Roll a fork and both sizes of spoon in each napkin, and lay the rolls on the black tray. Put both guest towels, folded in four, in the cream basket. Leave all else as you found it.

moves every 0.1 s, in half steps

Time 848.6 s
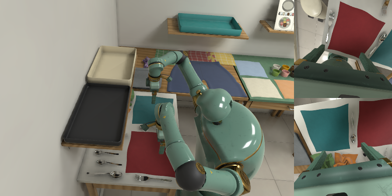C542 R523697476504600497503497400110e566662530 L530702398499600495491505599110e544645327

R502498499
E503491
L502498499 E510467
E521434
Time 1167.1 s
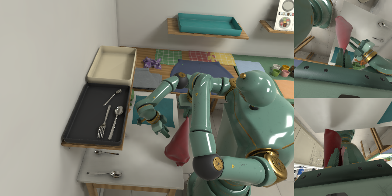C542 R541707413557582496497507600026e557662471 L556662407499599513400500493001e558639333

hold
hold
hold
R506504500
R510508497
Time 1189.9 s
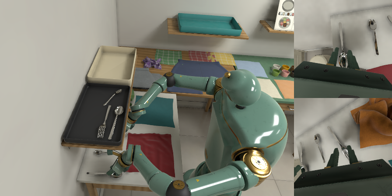C542 R471740439444583495518518597028e548681497 L469741379443582500527520594027e539671323

R485510489516468503500 L486506501514474497500
R483508489516468503500 L486508501514474497500
R484508493516468501500 L488508503514474497500e495504516
R485508491516470501500e493492480 L488506503514476499500
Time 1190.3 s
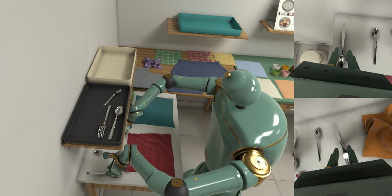C542 R467742437444583492494505600028e546681493 L466743379445584498509509599027e538673326

R490506493512476501500 L490504503512480499500
R494502494508484502500 L496504502508488500500
R498500498504492502500 L500500502504494500500
hold
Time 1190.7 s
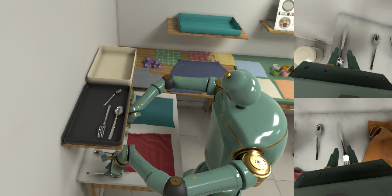C542 R465743435445583491481499598028e545680490 L465744380446584497499503600027e538674327

hold
hold
R498502500 L500502498
R496508500 L498508498
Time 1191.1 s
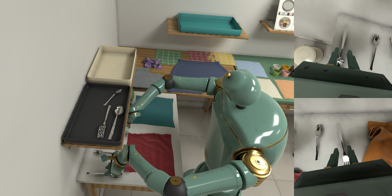C542 R465744436444583491481498598028e545681490 L464744380446584497498502600027e538674327

R494516498 L496518496
R492520498 L498522496
R494518498 L498518496
R498512498 L498510496
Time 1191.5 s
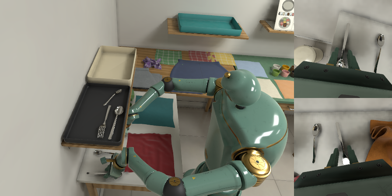C542 R463747435445583491481498598028e545683488 L463748379446584497498502600027e538676328

L500504498
hold
R500498500
hold
R502498500500500500496 L500500500500500500496
R502498500
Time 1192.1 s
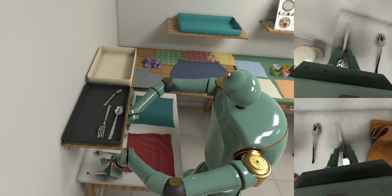C542 R463748435445583491481499598024e545684488 L463749379446584497499503600023e538677328

R500498500500500500496 L502498500500500500496
L502498500
R502500500500500500496 L502498500500500500496
hold
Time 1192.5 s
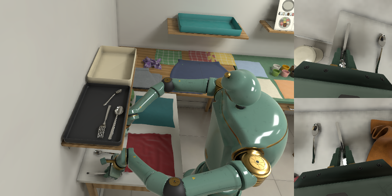C542 R463748435445583491481499598016e545684488 L463749379446584497499503600015e538677328

R502498500500500500496 L500498500500500500496
L500498500
R500498500500500500497 L502500500500500500497
hold
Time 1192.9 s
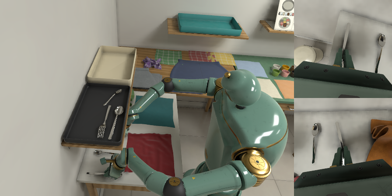C542 R463748435445583491481499598007e545684488 L463749379446584497499503600007e538677328

R502500500498500500497 L502498500500500500497
R502498500
R502498500500500500500
L500498500
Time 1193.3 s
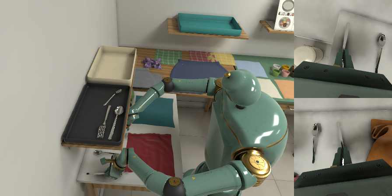C542 R463748435445583490481499598006e545684488 L463749379446584497499503600006e538677328

hold
R500498500500500500506 L502498500500500500506
hold
hold
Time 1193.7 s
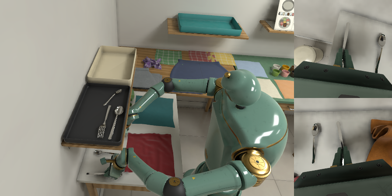C542 R463748435445583490481499598006e545684488 L463749379446584497499503600006e538677328

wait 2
R504492500 L502490500
R510484501 L506482500
R524470501500496500500 L520468497500504500500
R540462498500492500500 L536458496498510502500
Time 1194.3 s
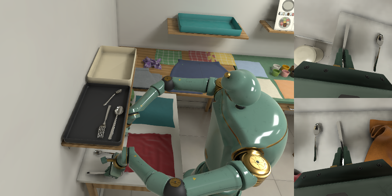C542 R466745435445583490480499598006e545682490 L465745378446584498500503600006e538675326

R560458492500484500500 L560454496500520500500
R577462489500476500500 L578460495500528500500e526464432
R577468485500470500500 L578470491500534500500
R569478484500470498500 L568478490500536498500
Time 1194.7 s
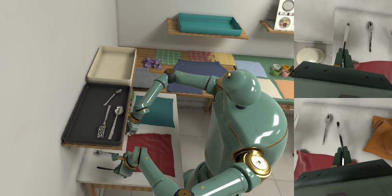C542 R480737433446582481465499594006e549676501 L479737377445583507518503598006e543668312

R555488483500470498500 L554488491500536498500
R547496483500470498500 L546494491500536498500
R541500483500470500500 L542496491500536500500
R541500483500470500500 L540496494500536500500
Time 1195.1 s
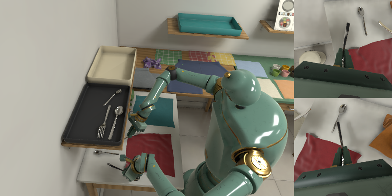C542 R490736430452583470446499584006e552675507 L489735375450584521543503590006e550668302

R541500485500470500500 L540498494500536500500
R543500485500468498500 L540498494500536498500
R543498485500470498500e507492512 L542496493500536498500
R543498485500470500500e507490510 L544494491500536500500
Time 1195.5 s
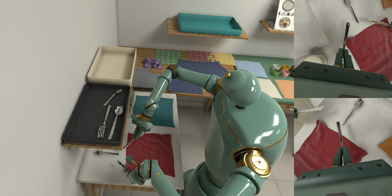C542 R499736426460583461429499570006e553675510 L498735373457584534566503575006e555668295

R543496485500470500500 L546496491500536500500
R543498485500470500500 L544498493500536500500
R541502485500470500500 L542498493500536500500
R541506485500470500500 L542498493500536500500
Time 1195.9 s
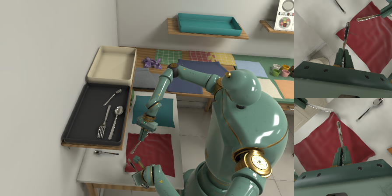C542 R508736423469583453415498552006e555674512 L506734371467584544583503556006e560669290

R539510484500472498500 L544498495500536498500
R539514482500474498500 L544500499500536498500
R539516482500474500500 L542502501500536500500e508500494
R537518480500472500500 L544502501500536500500
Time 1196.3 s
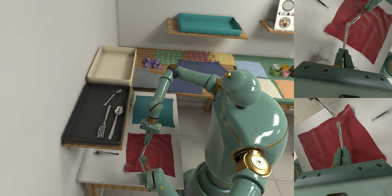C542 R516739420480583448406499534006e555676511 L515734371480584551595503532006e563669287

R537518480500472500500 L544500499500536500500
R535516482500474500500 L542502499500536500500
R529510486500480500500 L532500500500528500500
R520508493500486500500 L520500501500518498500
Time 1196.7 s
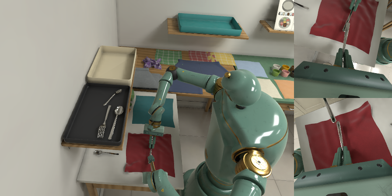C542 R523743416490583445401498516006e554678510 L523735371493584554600503508006e565671286

R512504497 L510500499
L504500500500504500500
hold
hold
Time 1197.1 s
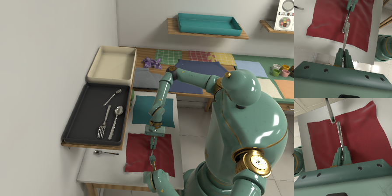C542 R524743416491583445401499514006e553678509 L524735371496584554600503504006e565671286

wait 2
R500502500
R500506500
R500514500
R498518498
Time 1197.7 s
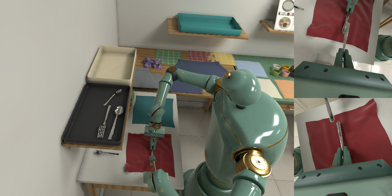C542 R524746415491583445401499514006e553679509 L524735371496584554600503504006e565671286

R500514498
R500508500
R502504502
hold
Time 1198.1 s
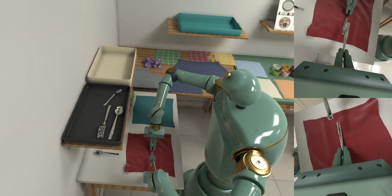C542 R524747415491583445401499514006e553680509 L524735371496584554600503504006e565671286

hold
hold
R500498500500500500514
R500498500500500500512
hold
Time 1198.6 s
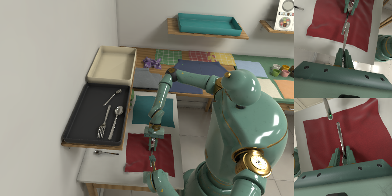C542 R524747415491583445401499514020e553680509 L524735371496584554600503504006e565671286

hold
hold
hold
hold
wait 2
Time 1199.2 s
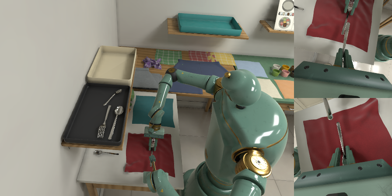C542 R524747415491583445401499514018e553680509 L524735371496584554600503504006e565671286

R500490504500500500506 L500500502
R500480508 L502500504
R495470512500504500500 L502500508498502500500
R487466513498510500500 L503500510
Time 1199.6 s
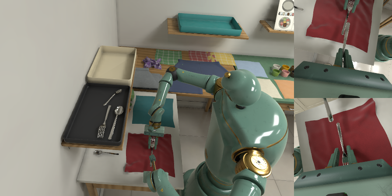C542 R524745417491583445401499514024e554678510 L524735371496584554600503503006e564671287

R475472512498520500500 L503500510500502500500
R464482508498530500500 L505500512500504500500
R456484507500534500500e496488496 L505498516
R454486507500534500500e496488494 L505498518500502500500
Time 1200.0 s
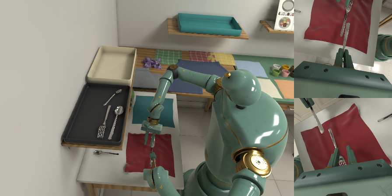C542 R518740419482582446405499531024e554676511 L525735374497584554600503501006e562671288

R454486507498534502500e496492492 L505498516500502500500
R456488505498536502500 L505500518500504500500
R456492501498536502500 L505504524
R454496497500534502500 L506506532
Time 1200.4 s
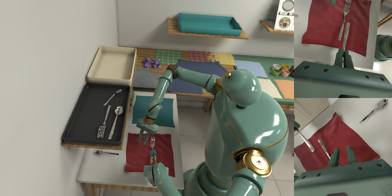C542 R506737420467582453418499557024e553675509 L526736378499584554600503499006e559671291

R455498493500534502500 L510504535500502502500
R457498489498536502500 L510504537
R457498489498536502500 L508504540502502500500
R455500489500534502500 L506506540
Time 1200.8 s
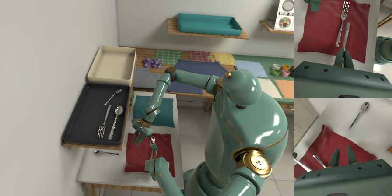C542 R497737418455581462435499576024e550677503 L527737386499584554600503497006e555672296

R453502489500534502500 L504506538e476496530
R453502489500534502500 L504504538500502500500
R453502489498536502500 L504504540
R453500489498536502500 L506504540
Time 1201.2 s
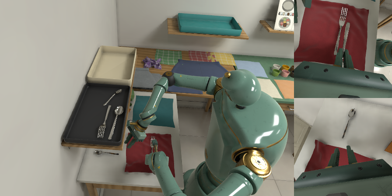C542 R486738415447581475456499590024e546678493 L528738395500584554600502496006e549671302

R453500487500534502500 L506506538
R449502487500534502500 L504508536500502502500
R441508488500534502500 L502510536
R433514486500534502500 L502512536
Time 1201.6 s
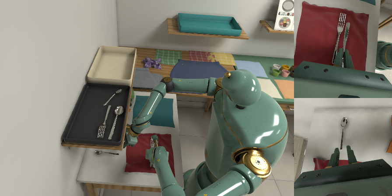C542 R476738413442580487477500597024e543680481 L529740402500584554600503495006e545673309

R429518484500534504500 L502512538
R433520486500534504500 L504512536
R447514489500526504500 L506508528
R465508492500518502500 L503504518
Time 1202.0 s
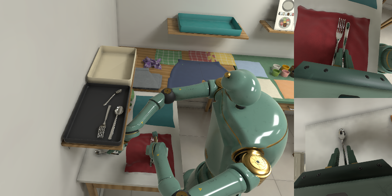C542 R462742410439580501502500600024e543684461 L529743410500584554600503495006e542674316

R484502495
R496500498
hold
hold
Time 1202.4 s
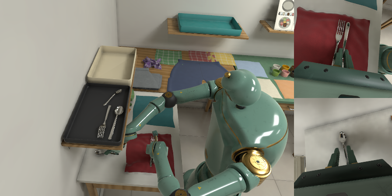C542 R458743409439579505508500600024e544685456 L529743411500584554600503495006e542675317

R500504502 L502502502
R498510504 L502506502
R496518504 L502512502
R496520502502500502500 L502516502
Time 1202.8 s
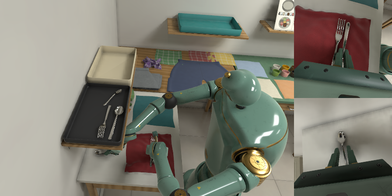C542 R458746410439579505507500600024e544686455 L529745411500584554600503495006e541676317

R498518500 L502514502
R498512500 L502510502
hold
R500500500
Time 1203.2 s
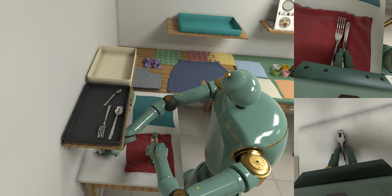C542 R457749410438579506507499600024e545688453 L530747412500584554600503495006e541677318

hold
hold
R502498500500500500496 L502498500500500498514
L502498500500500498508
R500498502500500500496 L500500500500500500500
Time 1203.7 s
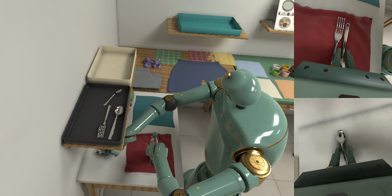C542 R457749410439579506507499600016e545688453 L530747412501584554600502495014e541677318

hold
R500498500500500500496 L502498500
L502498500
R502498500500500500497
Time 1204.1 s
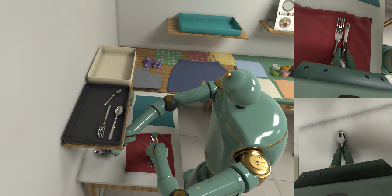C542 R457749410439579506507499600012e545688453 L530747412500584554600503495014e541677318

hold
R502500500500500500497
hold
hold
hold
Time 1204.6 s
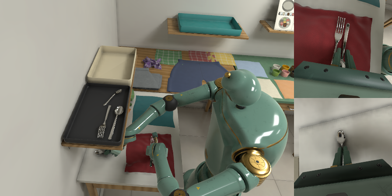C542 R457749410439579506507499600005e545688453 L530747412500584554600503495014e541677318

R504490500 L500490498
R508480500500500500506 L502480494
R516468499500496500500 L503468486
R528462498498490500500 L507464478496498500500
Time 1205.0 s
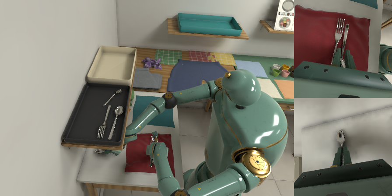C542 R459745410439579505506499600005e544686457 L530744410500584554600503495014e542675316

R546462501498480500500 L508466465490498501500e509456477
R564468502500472500500 L511472455486498501500
R574470504500468498500 L513476449484496501500
R576472501500466498500e505470580 L515480447484496501500
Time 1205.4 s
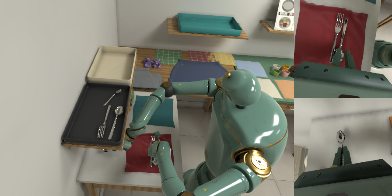C542 R471738410438578493488499599005e542680475 L532737402498588547600503498014e544667311

R568480502500464498500 L515486455486498501500
R558486504500464498500 L514492465486498501500
R552492503500464500500 L512498473486500501500
R550496501500464500500 L513500475486500501500
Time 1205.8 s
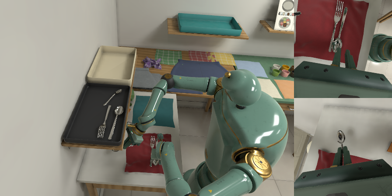C542 R484735411442578478463499593005e544677488 L535735394497592538600504499014e547661308

R548498501500464500500 L515502477486500501500
R546496501500464498500 L515500479488500501500
R546496501500464498500 L517500479488498501500
R546494501500464500500 L515498479486498501500
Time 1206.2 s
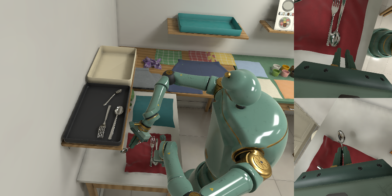C542 R494734411450579464440499580005e547676497 L538735389496595529600504499014e547658308

R548494501500464500500 L515498479486500501500
R550496503500466500500 L515500481488500501500
R550496503500466500500 L515500481488500501500
R552498501500464498500e512490525 L515500481488500501500
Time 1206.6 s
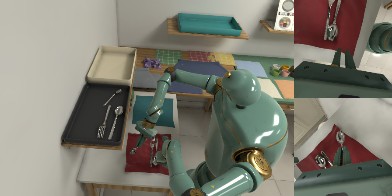C542 R504733412460579453422498563005e550675504 L541735385495598520600505499014e547655309

R554504499500464498500e509492519 L513502485488500501500
R556510497500464500500e509500517 L513506491486498499500
R556516495500464500500e509506513 L512506497486500501500
R554520495500466500500e507508510 L512506497488500501500
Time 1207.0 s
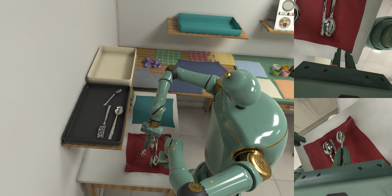C542 R515735411473579445410498543005e552675508 L543736383495599512600505499014e546652313

R556520491500466498500e504508506 L512506497488500501500
R556520491500466498500e502508502 L510508497488500501500
R546516493500474500500 L506506500490500501500
R532512496500482500500 L506504500494500500500
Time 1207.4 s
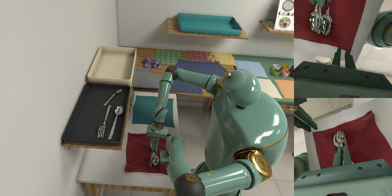C542 R527740410488579440402499518005e553677508 L545738383495600503600505498014e544650319

R516504497
hold
R502498500
hold
hold
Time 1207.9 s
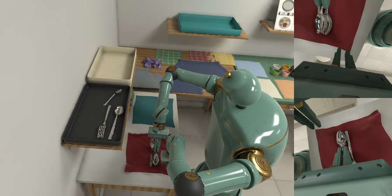C542 R529740409491579439401499514005e553677508 L545738383494600502600506498014e543650319

R500502500500498500500
R502506500
R502508500500496500500
R502510502500496500500
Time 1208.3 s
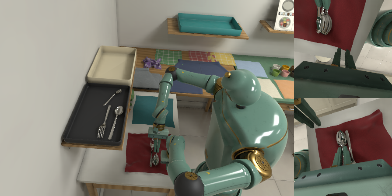C542 R529742409492579439401499512005e553678508 L545738383494600502600506498014e543650319

R502510502500496500500
R504506500
R504502500
hold
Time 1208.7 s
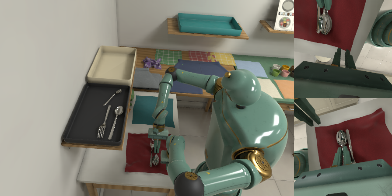C542 R529743409493579439401499511005e553678508 L545738383495600502600506498014e543650319

hold
R500500500500498500514
R500500500500498500511
R502498500500500500500
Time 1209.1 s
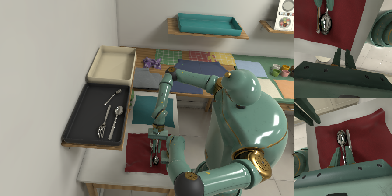C542 R529743409493579439400499510016e553679508 L545738383495600502600506498014e543650319

R502498500
hold
hold
hold
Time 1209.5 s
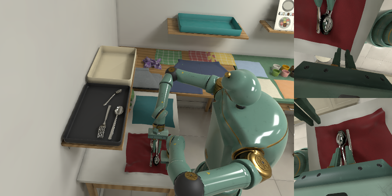C542 R529743409493579439401499510016e553678508 L545738383495600502600506498014e543650319

hold
R502492504502500500525 L502500502500500500527
R503484510504500500500 L504500504
R509478523512500499500 L504502506
